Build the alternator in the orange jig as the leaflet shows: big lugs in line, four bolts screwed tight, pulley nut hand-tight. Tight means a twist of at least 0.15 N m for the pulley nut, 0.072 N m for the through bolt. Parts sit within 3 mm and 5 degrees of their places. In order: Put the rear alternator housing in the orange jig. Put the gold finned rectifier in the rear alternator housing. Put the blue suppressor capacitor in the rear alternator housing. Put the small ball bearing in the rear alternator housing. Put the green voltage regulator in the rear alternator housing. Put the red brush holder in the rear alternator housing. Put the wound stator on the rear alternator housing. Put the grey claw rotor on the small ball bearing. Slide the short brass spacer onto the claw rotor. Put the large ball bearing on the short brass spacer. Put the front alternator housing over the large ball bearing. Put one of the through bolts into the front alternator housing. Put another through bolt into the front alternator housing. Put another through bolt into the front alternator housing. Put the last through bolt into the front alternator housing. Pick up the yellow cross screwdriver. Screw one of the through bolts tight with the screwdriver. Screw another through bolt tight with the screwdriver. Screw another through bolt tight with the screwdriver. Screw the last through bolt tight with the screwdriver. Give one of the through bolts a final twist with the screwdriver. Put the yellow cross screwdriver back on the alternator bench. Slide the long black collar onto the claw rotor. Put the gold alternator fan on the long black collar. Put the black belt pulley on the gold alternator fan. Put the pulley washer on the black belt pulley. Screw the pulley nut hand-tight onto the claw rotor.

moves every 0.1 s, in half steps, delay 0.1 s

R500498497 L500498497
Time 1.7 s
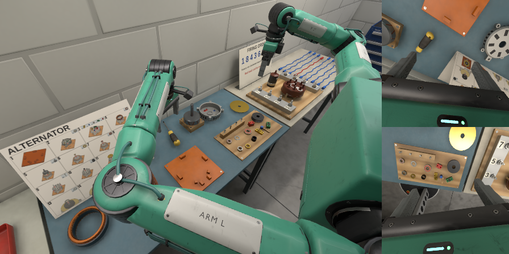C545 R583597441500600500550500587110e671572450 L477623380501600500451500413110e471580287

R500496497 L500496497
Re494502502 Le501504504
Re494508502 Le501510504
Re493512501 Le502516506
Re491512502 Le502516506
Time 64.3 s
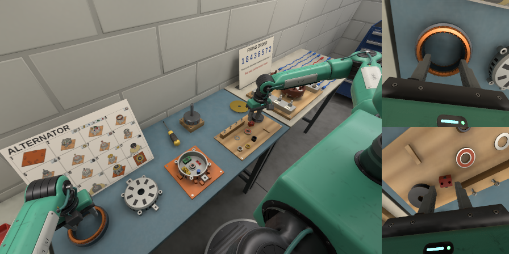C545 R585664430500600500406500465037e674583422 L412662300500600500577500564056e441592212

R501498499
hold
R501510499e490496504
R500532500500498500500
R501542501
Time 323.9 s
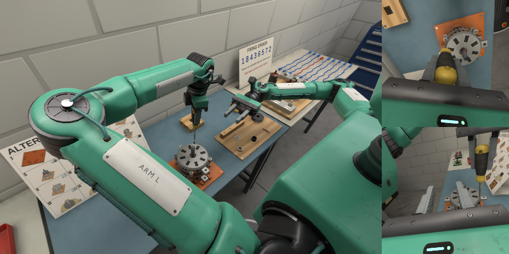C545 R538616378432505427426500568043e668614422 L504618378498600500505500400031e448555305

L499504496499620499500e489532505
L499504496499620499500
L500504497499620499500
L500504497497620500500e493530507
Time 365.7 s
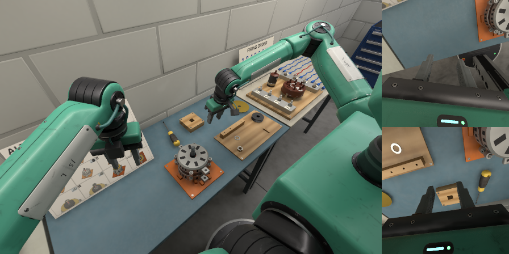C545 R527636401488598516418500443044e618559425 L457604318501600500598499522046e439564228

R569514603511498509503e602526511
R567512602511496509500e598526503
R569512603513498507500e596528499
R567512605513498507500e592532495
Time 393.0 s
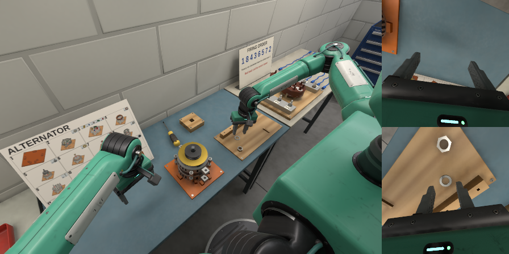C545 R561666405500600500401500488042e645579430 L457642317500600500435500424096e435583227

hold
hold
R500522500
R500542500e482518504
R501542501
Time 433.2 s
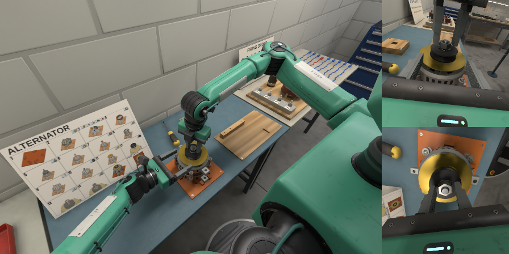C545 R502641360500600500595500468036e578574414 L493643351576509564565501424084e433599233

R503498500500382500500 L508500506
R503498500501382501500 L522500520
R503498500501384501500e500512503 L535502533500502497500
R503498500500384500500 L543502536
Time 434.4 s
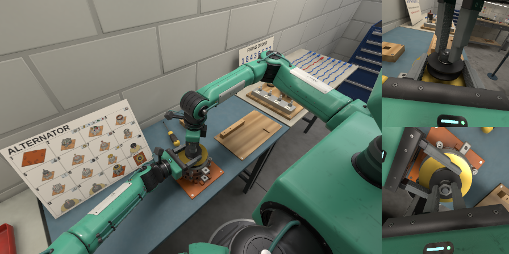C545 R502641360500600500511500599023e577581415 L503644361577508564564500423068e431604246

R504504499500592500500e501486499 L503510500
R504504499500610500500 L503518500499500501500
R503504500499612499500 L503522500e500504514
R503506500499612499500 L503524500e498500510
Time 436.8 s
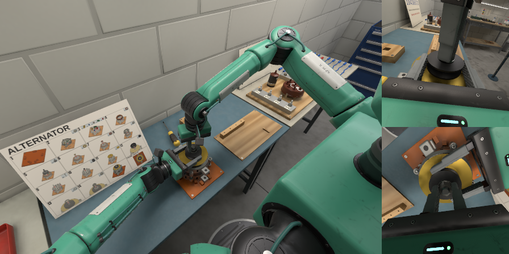C545 R502641360500600500401500483025e577558408 L504645361577506564564501423068e431604247

R503510500499574499500
R503508500499544499500
R504508502500518497500
hold
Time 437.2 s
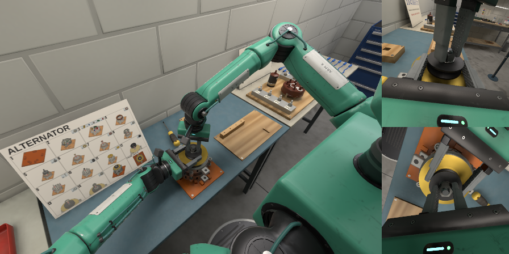C545 R502642359500600500401500517026e577556407 L504645361577506564564500423068e431604247

hold
R504500502500500500500 L503508500
R504496502500498500512 L503500500496500504516
R504494502 L503498500
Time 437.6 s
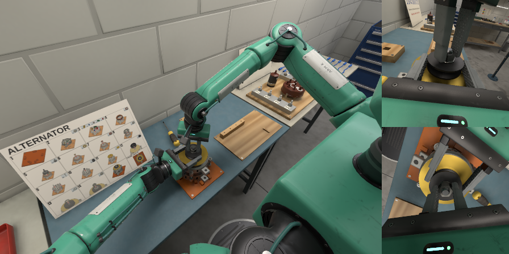C545 R502642359500600500401500517030e577556407 L504645361577507564564500423068e431604247

hold
hold
R503496497 L500498494
R504474499 L481496480
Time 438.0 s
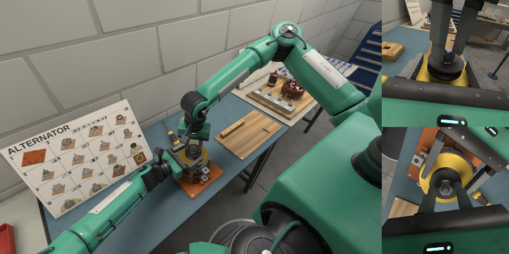C545 R502641360500600500401500516038e577555407 L504645361577508564564500423084e430603247

R510450504500500500503 L458494462
R531440515 L444488451
R556442527500500500506 L439482445
R580452540500502500500 L433468442
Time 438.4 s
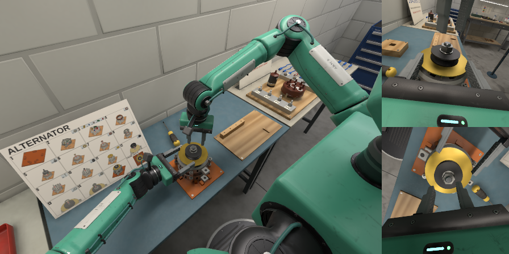C545 R506631362500600500401500516046e582551408 L494643352577509564564500423084e432600237

R587460547500502500505 L431454439
R591464549 L428446439500500500500
R592464547500500500504 L431448439
R591464549 L446460452
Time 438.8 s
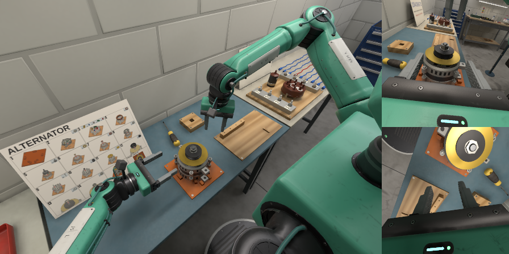C545 R524622372500600500401500517055e602546415 L478633339576509564564500423084e438596219

R591466549501502499504e604492516 L465472470
R588468548e602494511 L485486487
R583468546e596502508
R564476532499500499500e573506504 L503498500
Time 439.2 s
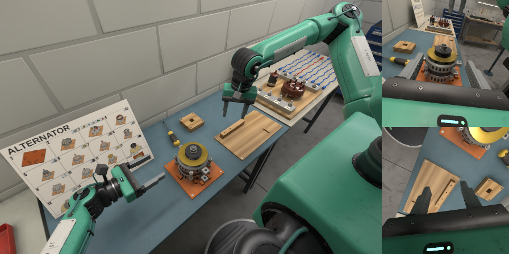C545 R543615382500600500402500518058e625544419 L471628334577509564564500423084e442595211

R542484521
R520492509
R508496503
hold
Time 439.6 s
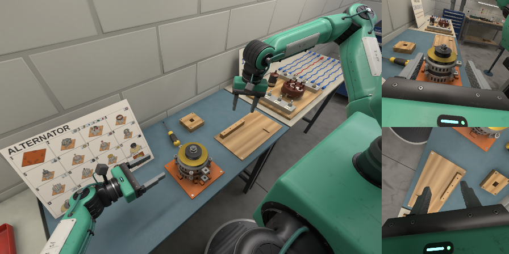C545 R550612386500600500402500518058e637545419 L471628334577508564564500423084e442595211

hold
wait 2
R501500499
hold
hold
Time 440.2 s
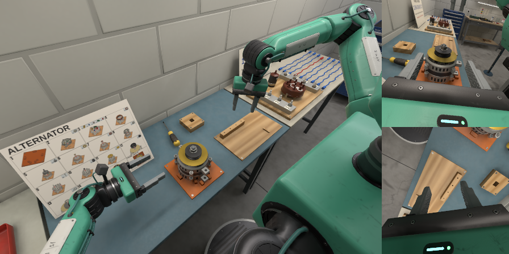C545 R550612386501600500402501518058e637545419 L471628334577508564564500423084e442595211

hold
hold
hold
hold
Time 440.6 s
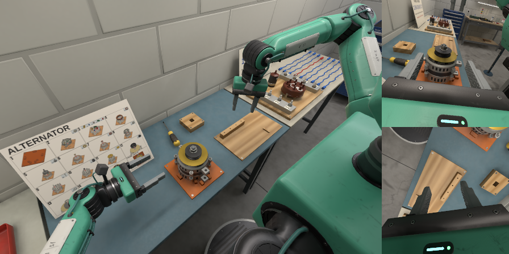C545 R550612386501600500402501518058e637545419 L471628334577508564564500423084e442595211

hold
hold
hold
hold
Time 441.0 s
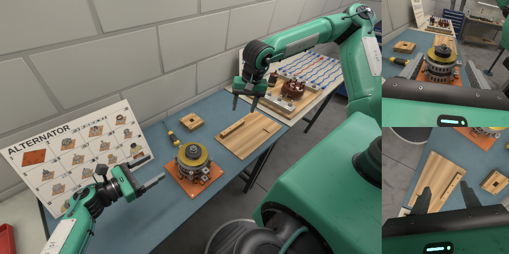C545 R550612386501600500402501518058e637545419 L471629334577508564564500423084e442595211

done
